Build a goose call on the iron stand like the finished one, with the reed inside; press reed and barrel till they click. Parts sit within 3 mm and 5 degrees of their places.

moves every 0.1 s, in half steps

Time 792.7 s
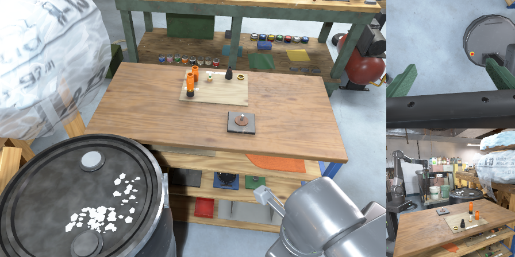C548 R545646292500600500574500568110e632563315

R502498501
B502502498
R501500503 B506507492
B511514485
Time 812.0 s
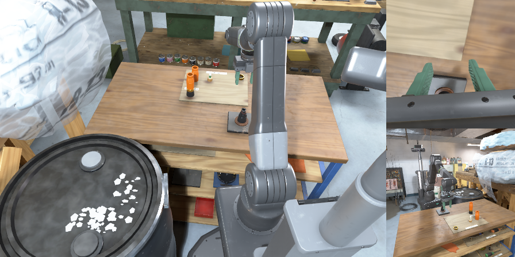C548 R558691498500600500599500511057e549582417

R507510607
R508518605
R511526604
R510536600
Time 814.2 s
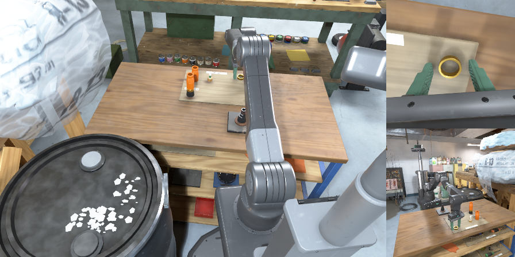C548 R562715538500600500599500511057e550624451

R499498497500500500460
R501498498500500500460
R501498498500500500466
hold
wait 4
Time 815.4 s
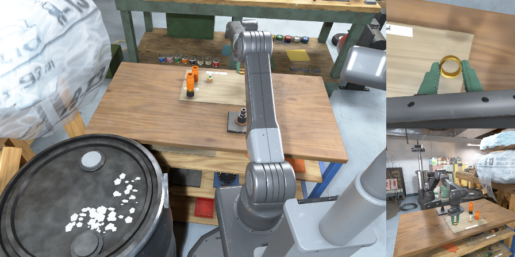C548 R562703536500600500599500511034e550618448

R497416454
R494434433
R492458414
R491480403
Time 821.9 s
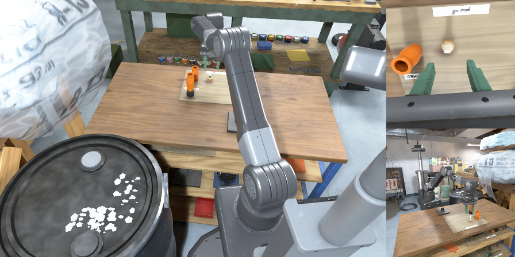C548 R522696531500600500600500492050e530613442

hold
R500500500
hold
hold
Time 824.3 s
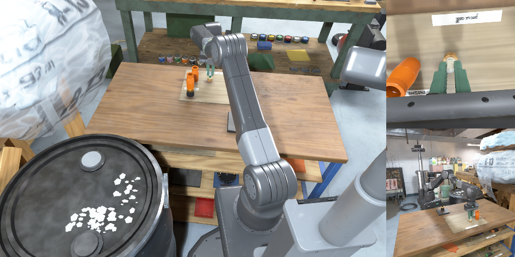C548 R521708533500600500600500491011e530619445

R500456496
R502430492
R507416486
R517416464
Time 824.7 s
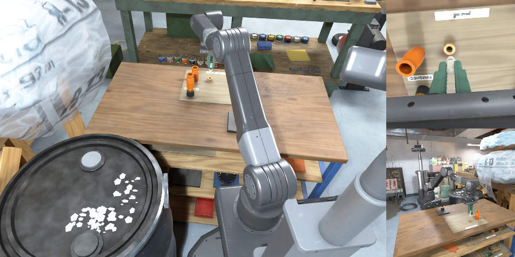C548 R522692531500600500600500491011e531613442

R527430442
R537452422500502500500
R540474410
R542488405
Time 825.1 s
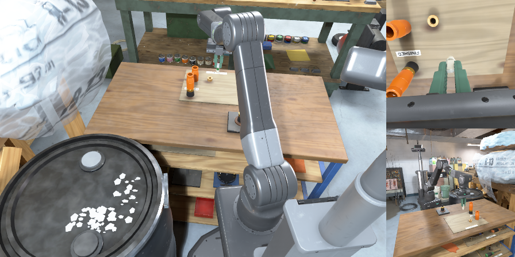C548 R529684516500600501599500490011e536594428

R541494402
R541498402
R541498402
R541498402500502500500
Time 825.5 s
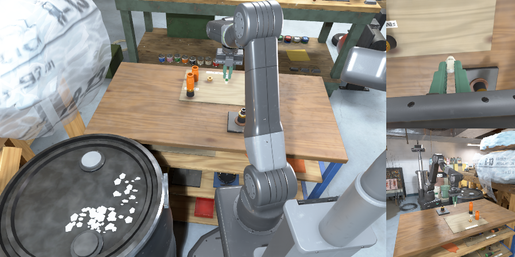C548 R539683493500600501599500490011e541580413

R541498402
R541496402
R541496402
R541498404
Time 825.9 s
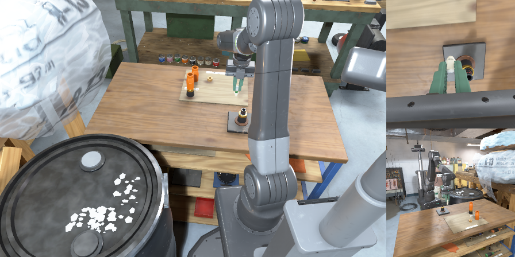C548 R546683474500600501599500489011e546571398

R539500412
R530504432
R520506452498502499500
R512504475
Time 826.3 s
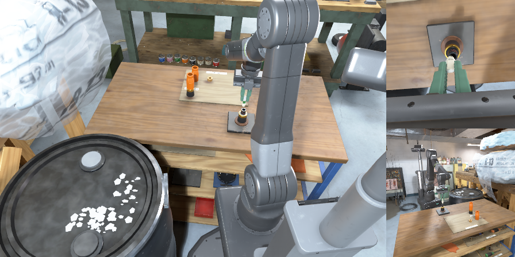C548 R553684458500600500599500488011e550566387

R504502491
hold
hold
R501506498
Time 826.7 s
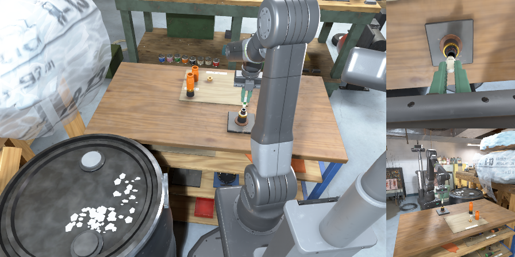C548 R553684458500600500599500488011e550566387

R501514498
R501518498
R501514498
R501512498
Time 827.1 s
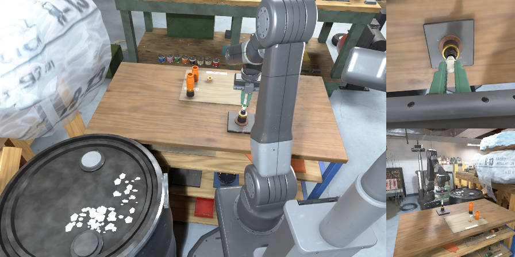C548 R554688458500600500599500488011e549567389

R500512500
R500514500
R501514498
R502512496
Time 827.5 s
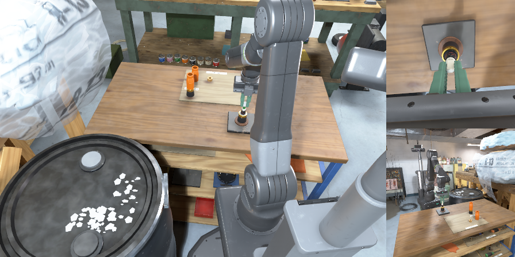C548 R554691458500600500599500488011e549568391

R499510497
R499508497
R499508497
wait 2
R501504498
R502498496
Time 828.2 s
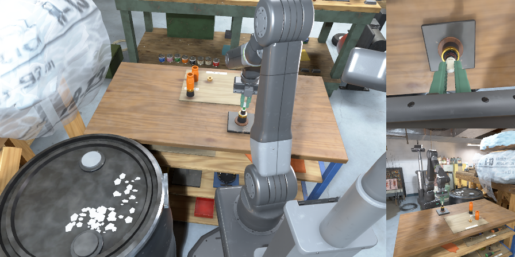C548 R554692458500600500599500488011e549568392

R501494498
R501490498
hold
hold
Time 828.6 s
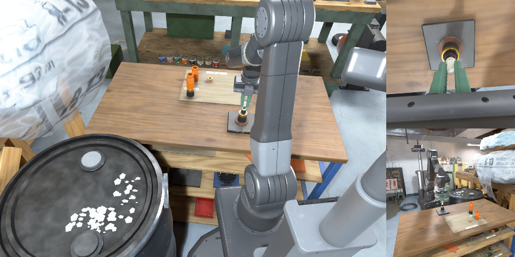C548 R554691458500600500599500488011e549568391

hold
R498504499
R498508499
hold
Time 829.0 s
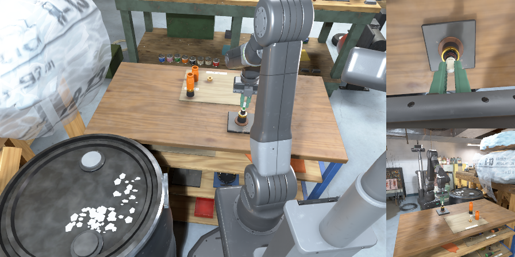C548 R554692458500600500599500488011e549568392

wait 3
R499500497500500500540
R499500497500500500540
R501500498500500500540
R501500498500500500540
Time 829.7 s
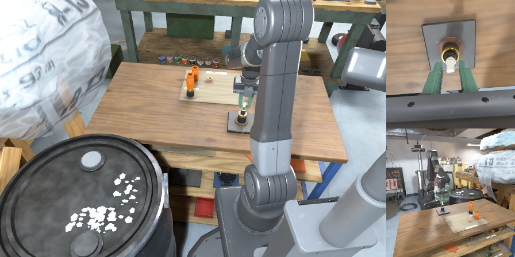C548 R554692458500600500599500488036e549568392

R501500498500500500529
hold
hold
hold
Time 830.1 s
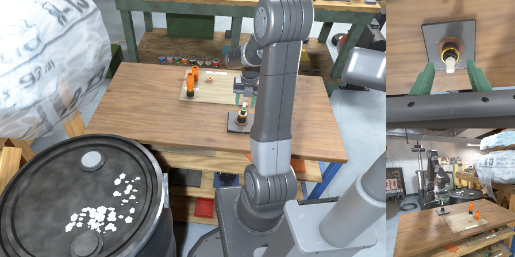C548 R554692458500600500599500488051e549568392

R500488500
R503468499
R496456509
R480456528
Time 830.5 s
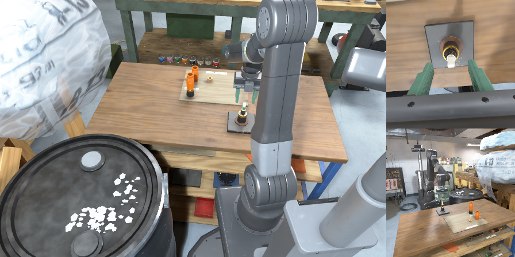C548 R553685459500600500599500488054e549567389

R460468552
R447482570
R440492580
R440494585
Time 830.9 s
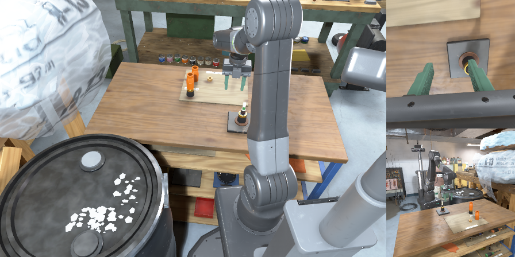C548 R543682473500600500599500488054e545571397

R442496585
R441500587
R439502586
R438500586
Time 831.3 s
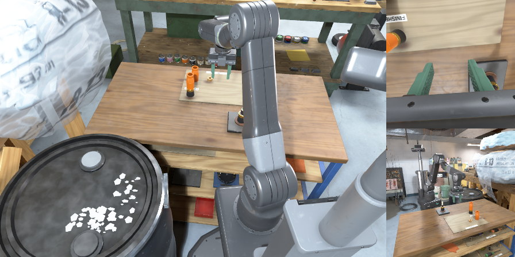C548 R530682493500600499599500488054e538580411

R438500584
R440502585
R440506585
R438514584
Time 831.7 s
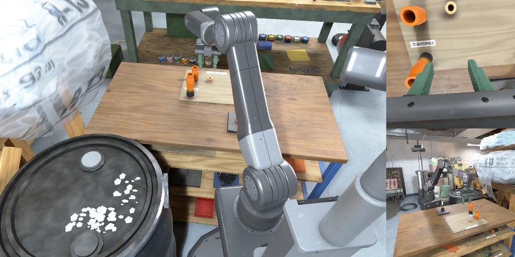C548 R515683514500600499599499488054e530593425

R442524581
R444530577
R451528566
R464526547
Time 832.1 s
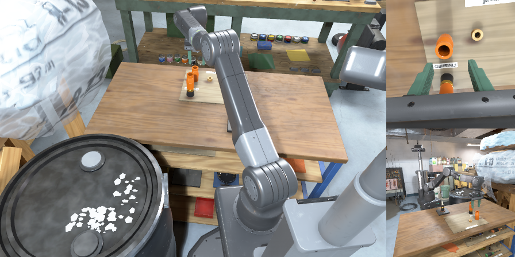C548 R503689530501600499599499488054e522613439

R481516526
R493506510
hold
hold
hold
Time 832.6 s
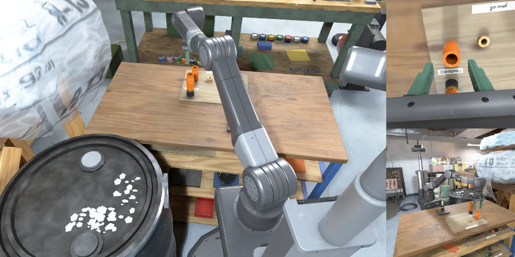C548 R502691533500600500599500488054e520620442

hold
hold
R503498499
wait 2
R504498497
hold
R503508499
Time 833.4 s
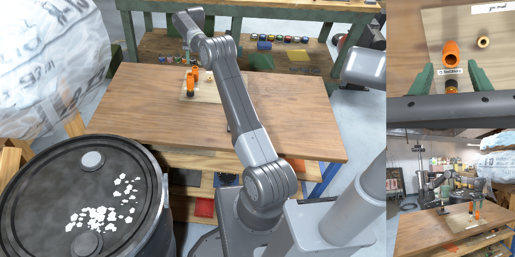C548 R502691533500600500599500488054e520620442

R504526500
R504538500
R503536499
R502528496
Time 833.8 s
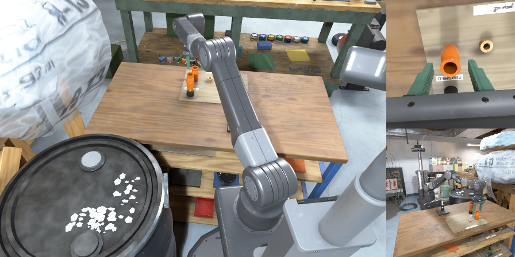C548 R502699533500600500599500488054e520622443

R502522496
R501514498
hold
hold
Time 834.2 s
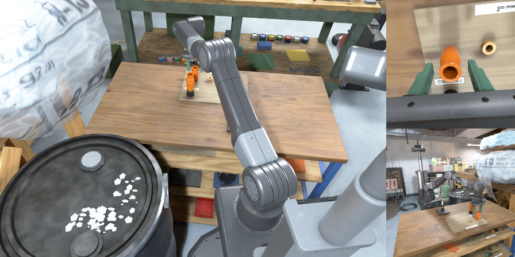C548 R502702533500600500599500488054e520623444

hold
R502498496502500501460
R503498499502500501460
R503498499500500500460
R501498498500500500460
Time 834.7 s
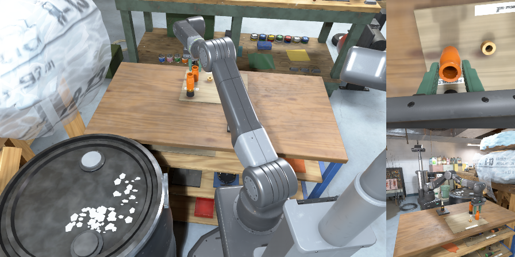C548 R503701533500600501599500488031e520622444

R502498496500500500490
R502498496500500500490
R501498498500500500490
hold
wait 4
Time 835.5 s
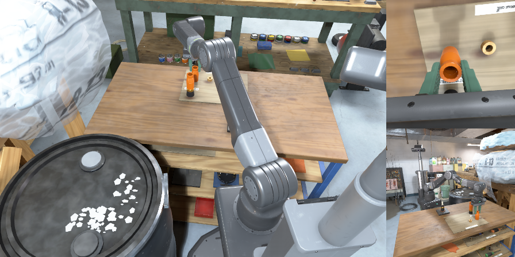C548 R502701533500600500599500488031e520622444

R503472499
R504442497
R507412494
R509396491
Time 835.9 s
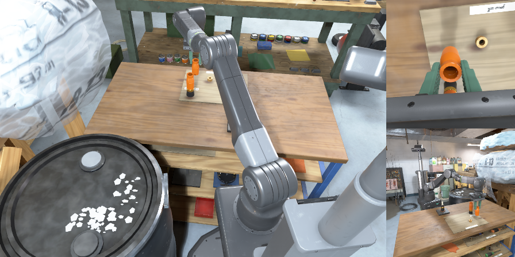C548 R503691533500600501599500488031e521618442

R515394478
R524404463
R539424445
R550444431
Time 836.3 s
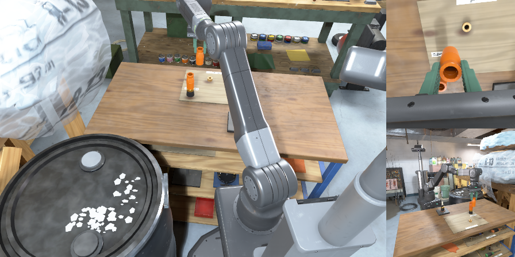C548 R509669524500600501599500488031e525604434

R557470416
R560488409
R563498408
R562498410
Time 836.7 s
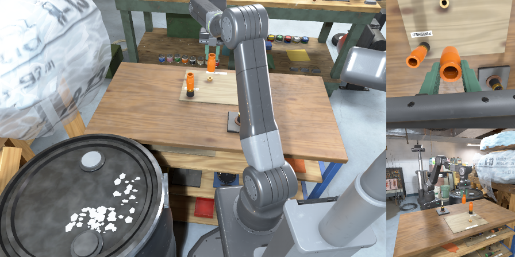C548 R522667504500600501599500488031e534585417

R560498411
R558498410
R559500408
R561498407
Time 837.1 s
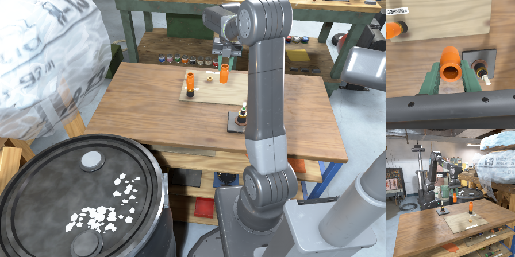C548 R533667487500600501599500488031e542573401

R563498408
R564500411
R563500413
R561500418
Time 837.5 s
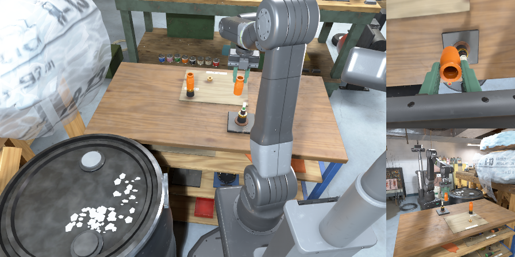C548 R548667465500600501599500488031e549566385

R549504434
R532508455
R515506478
hold
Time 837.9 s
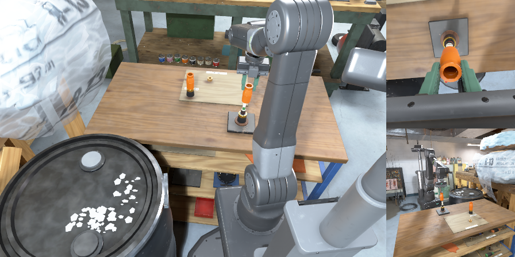C548 R554669457500600501599500488031e552564377

hold
hold
R501498498
R501502498
R498512499
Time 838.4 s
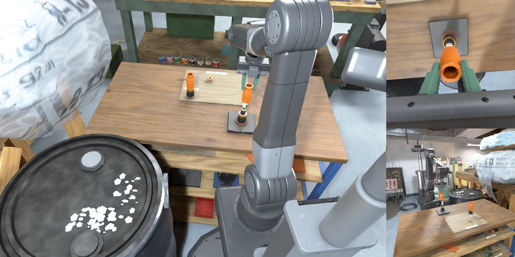C548 R554669457500600501599500488031e552564377

R497520501
R500522500
R500524500
R501528498
